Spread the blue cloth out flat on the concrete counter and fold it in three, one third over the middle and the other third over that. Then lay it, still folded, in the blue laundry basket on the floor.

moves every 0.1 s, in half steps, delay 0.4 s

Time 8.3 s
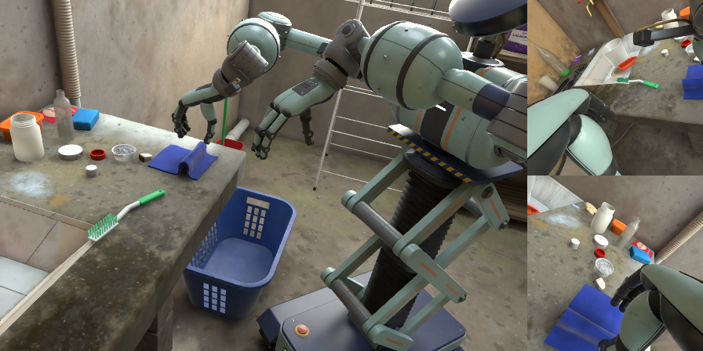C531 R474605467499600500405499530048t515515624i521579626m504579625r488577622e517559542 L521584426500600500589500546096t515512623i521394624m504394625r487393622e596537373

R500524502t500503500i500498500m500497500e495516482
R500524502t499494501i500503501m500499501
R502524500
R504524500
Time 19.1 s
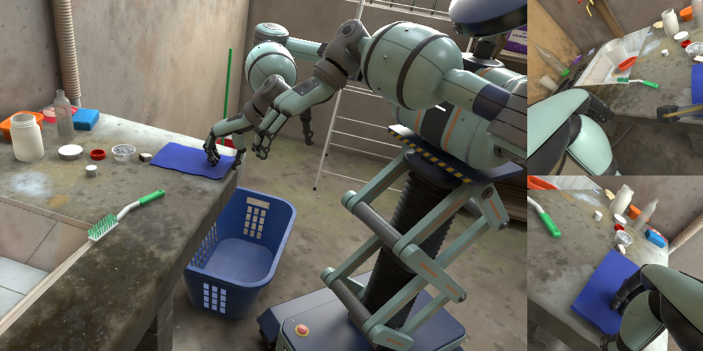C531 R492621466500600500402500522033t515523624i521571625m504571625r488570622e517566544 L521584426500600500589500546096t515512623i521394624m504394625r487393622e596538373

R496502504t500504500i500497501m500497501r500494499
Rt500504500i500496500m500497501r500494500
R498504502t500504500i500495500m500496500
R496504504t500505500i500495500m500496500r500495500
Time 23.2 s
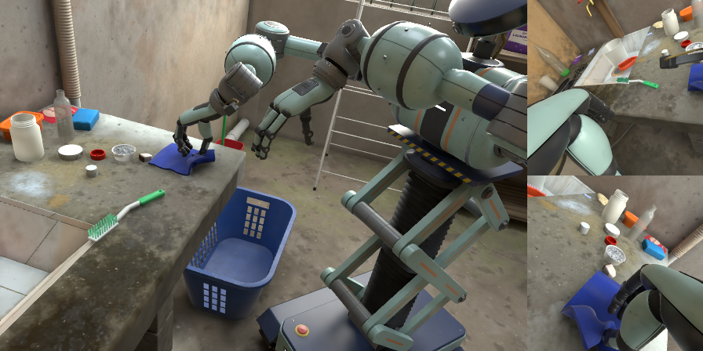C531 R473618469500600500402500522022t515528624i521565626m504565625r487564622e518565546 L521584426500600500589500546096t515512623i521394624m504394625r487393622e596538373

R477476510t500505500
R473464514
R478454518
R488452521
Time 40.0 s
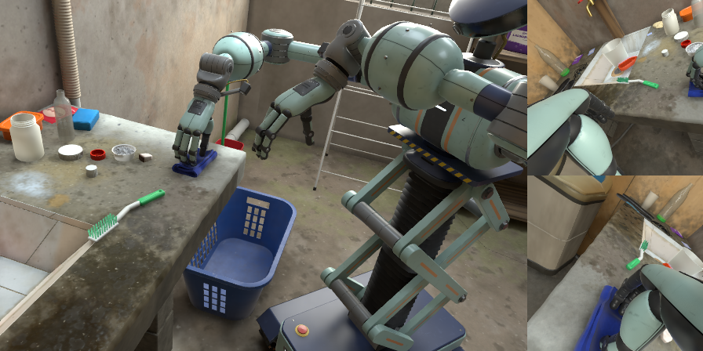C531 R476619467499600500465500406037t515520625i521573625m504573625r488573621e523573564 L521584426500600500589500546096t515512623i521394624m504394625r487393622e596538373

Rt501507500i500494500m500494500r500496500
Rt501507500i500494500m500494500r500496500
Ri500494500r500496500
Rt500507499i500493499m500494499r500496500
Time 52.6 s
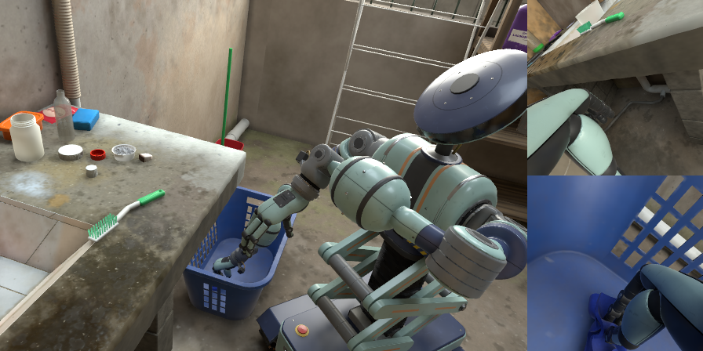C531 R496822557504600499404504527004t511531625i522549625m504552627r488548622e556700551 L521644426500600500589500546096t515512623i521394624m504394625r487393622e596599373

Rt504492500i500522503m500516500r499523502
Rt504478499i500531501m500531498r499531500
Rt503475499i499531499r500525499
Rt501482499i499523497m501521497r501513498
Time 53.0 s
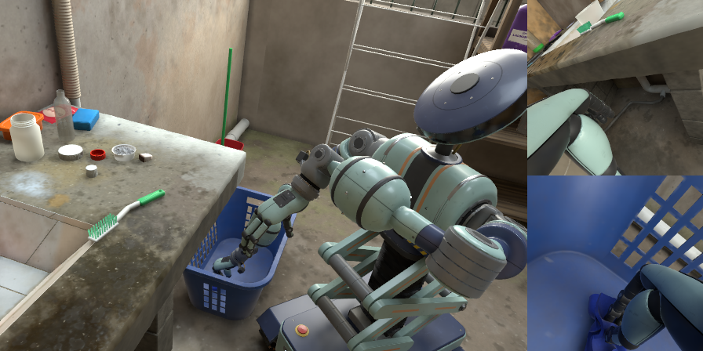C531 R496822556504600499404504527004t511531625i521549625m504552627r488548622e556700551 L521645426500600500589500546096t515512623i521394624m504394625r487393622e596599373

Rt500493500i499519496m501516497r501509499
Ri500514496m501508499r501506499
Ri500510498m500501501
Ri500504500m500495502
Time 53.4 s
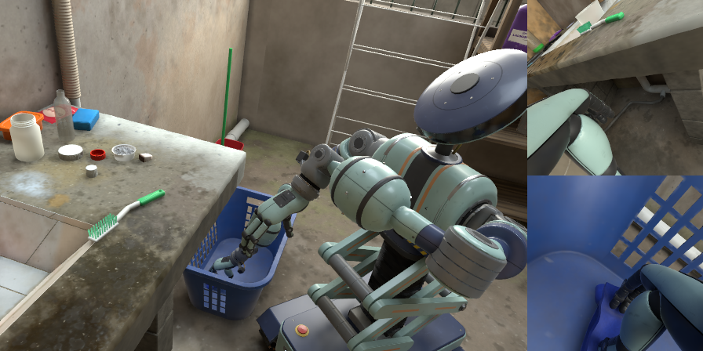C531 R496822556504600499404504527053t515511624i521578626m504580626r487579623e556700552 L521645426500600500589500546096t515512623i521394624m504394625r487393622e596599373

Ri500500501
R504498500i500497501
R504500502i501495501m499498500
R506502500i501495502
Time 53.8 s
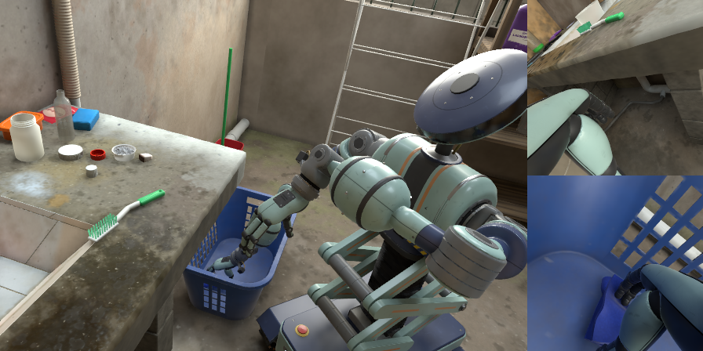C531 R496822556504600499404504527069t515507625i520594622m504590625r488586621e556700551 L521645426500600500589500546096t515512623i521394624m504394625r487393622e596599373

R506502502i501494502
Ri500494502m500499500
Rt500502500m500499500r500498500
Rt500508500i500492501m500498500r500495500
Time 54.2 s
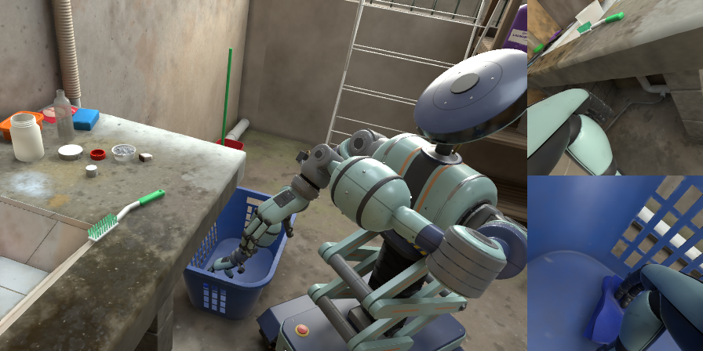C531 R496822557503600499404504527067t515508625i520593623m504586625r488586621e556701550 L521645426500600500589500546096t515512623i521394624m504394625r487393622e596599373

Rt501513500i500490500m500497500
Rt501512499i500490500m500497500r500496500
Rt500506499i500491499m500496499r500495500
Rt500502499i500492499m500495499r500493500
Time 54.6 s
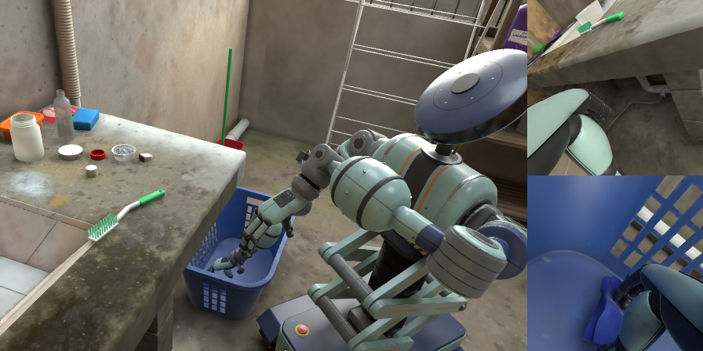C531 R495823557503600499404503527063t515508625i521589626m504584625r488585621e558703547 L521644426500600500589500546096t515512623i521394624m504394625r487393622e596599373

Ri500494500m500496500r500493500
Rt500499500r500495500
Rm500499501r500496500
Rt499498501
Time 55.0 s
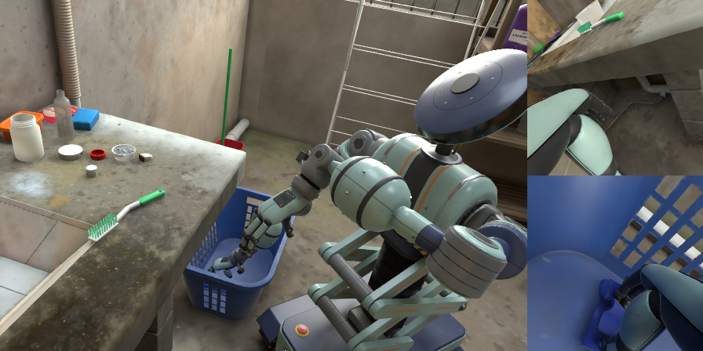C531 R495823557503600499404503527045t516520624i521581625m504579625r488579621e558703547 L521645426500600500589500546096t515512623i521394624m504394625r487393622e596599373

hold
Rm500499500r500499500
Ri500497500r500499500
hold
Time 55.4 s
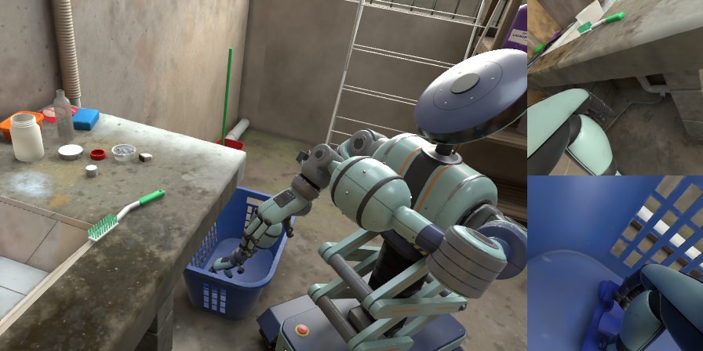C531 R495823557503600499404503527042t516520624i521579625m504575625r488572621e558703547 L521644426500600500589500546096t515512623i521394624m504394625r487393622e596599373

Rr500499500
hold
Rr500499500
R506492500500500500500
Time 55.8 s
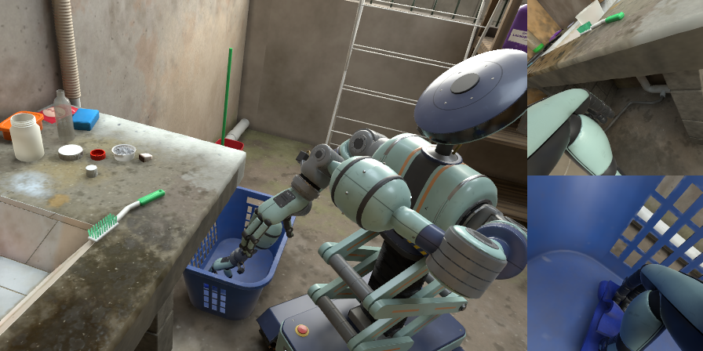C531 R495823557503600499404503527043t515518625i521578625m504574625r488571621e558703547 L521645426500600500589500546096t515512623i521394624m504394625r487393622e596599373

R506486500t500496500i500502500m500504501r500505501
R502476498t500489500i500509500m500512501r500514501e482474545
R502470496498498498500t500485500i500514500m500517500r500517501e484472547
R500460498t500487500i500512500r500514500
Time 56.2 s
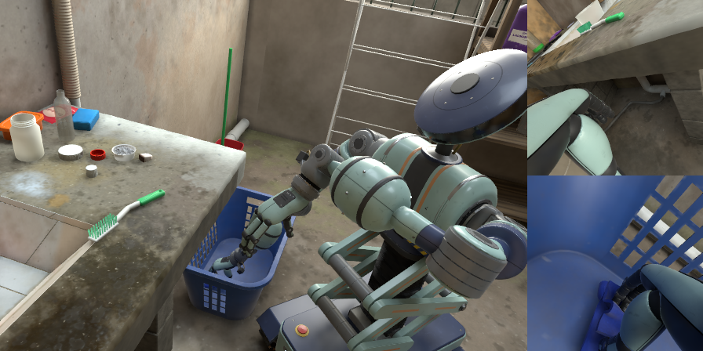C531 R495823557503600499404503527043t515518625i521578625m504574625r488570621e558703547 L521645426500600500589500546096t515512623i521394624m504394625r487393622e596599373

R502446498r500511499
R502430500
R502418498
R502406498
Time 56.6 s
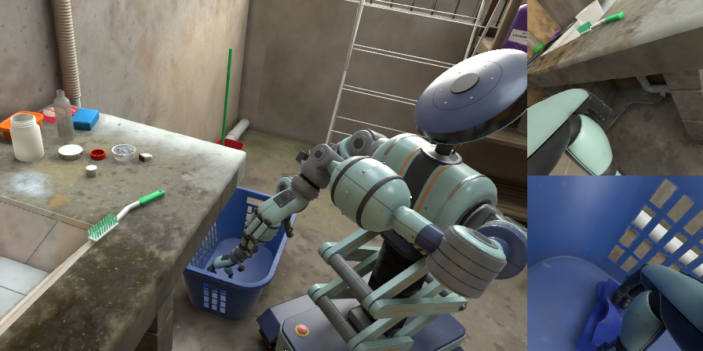C531 R495819557503600499404503527060t515509625i521585626m504584626r488581623e555697557 L521645426500600500589500546096t515512623i521394624m504394625r487393622e596599373

R502398498e477416558
R504394498e484416553
R506394497e492420548
R506394497
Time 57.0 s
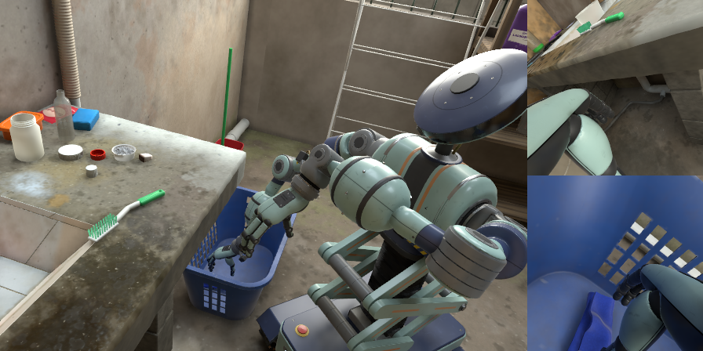C531 R496804556503600499404504526075t515502625i521591626m504591625r488592622e550684572 L521645426500600500589500546096t515512623i521394624m504394625r487393622e596598373

R506396498
R506396498498498500500
R508396499
R508394497
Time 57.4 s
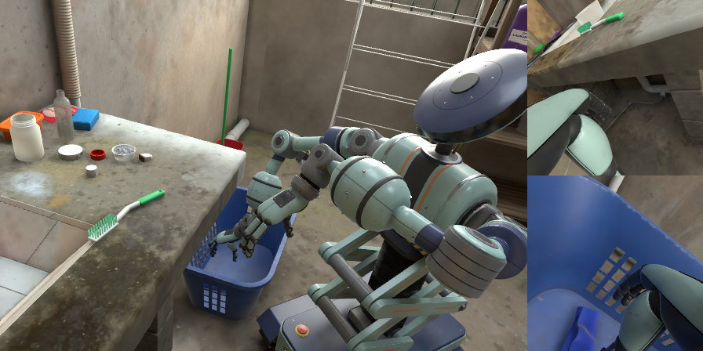C531 R497785556504600500404504527075t515501625i521591626m504591625r488592622e547666585 L521644426500600500589500546096t515512623i521394624m504394625r487393622e596598373

R508394497500500500500
R508394497
R506410498
R504436500
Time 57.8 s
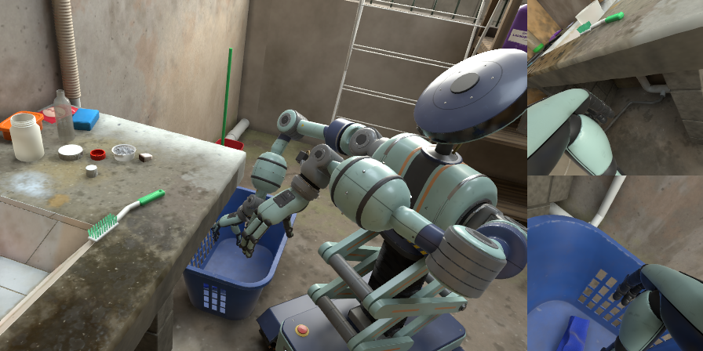C531 R499760555504600499403504526075t515501625i521591626m504591625r488592622e551650595 L521645426500600500589500546096t515512623i521394624m504394625r487393622e596598373

R504466500
R502486500
hold
hold
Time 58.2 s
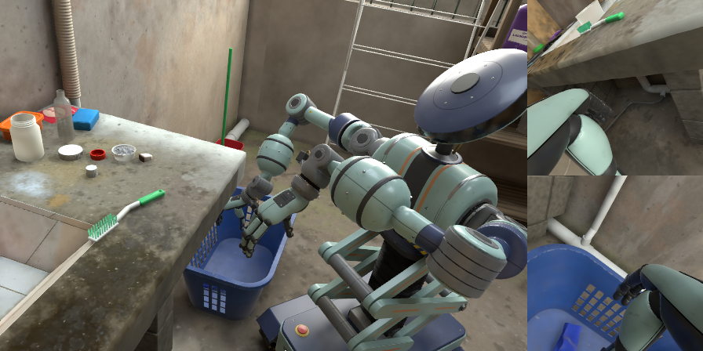C531 R501740555504600499403504526075t515501625i521591626m504591625r488592622e557637602 L521645426500600500589500546096t515512623i521394624m504394625r487393622e596598373

R502500500
hold
hold
hold
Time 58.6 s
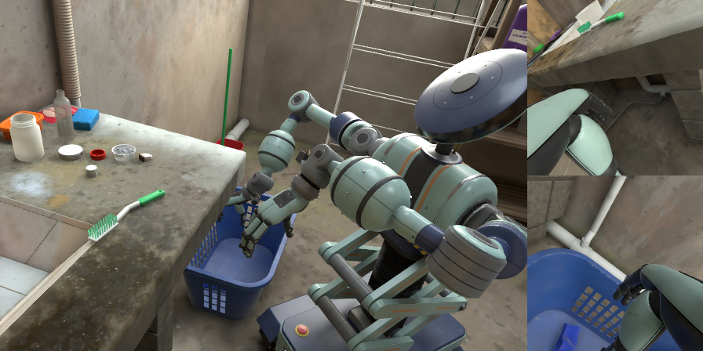C531 R501738555504600499403504526075t515501625i521591626m504592625r488592622e559634603 L521645426500600500589500546096t515512623i521394624m504394625r487393622e596598373

R500500500
hold
hold
hold
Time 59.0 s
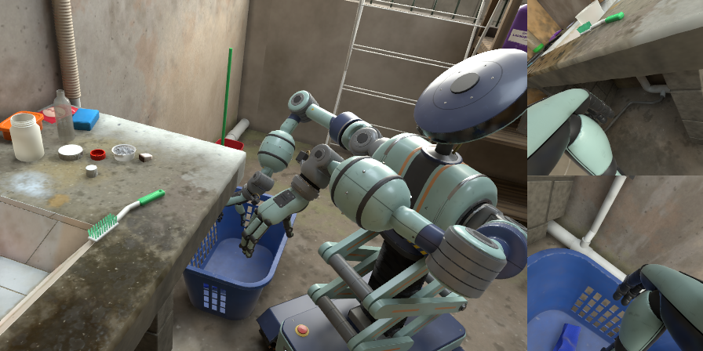C531 R501738555504600499403504526075t515501625i521591626m504592625r488592622e559634603 L521645426500600500589500546096t515512623i521394624m504394625r487393622e596598373

hold
hold
hold
hold
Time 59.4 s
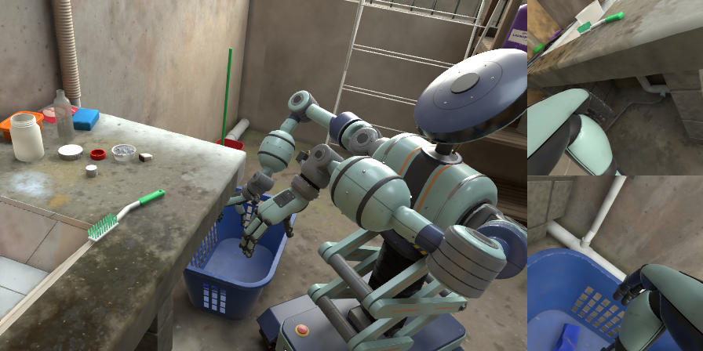C531 R501738555504600499403505526075t515501625i521591626m504591625r488592622e559634603 L521645426500600500589500546096t515512623i521394624m504394625r487393622e596598373

done
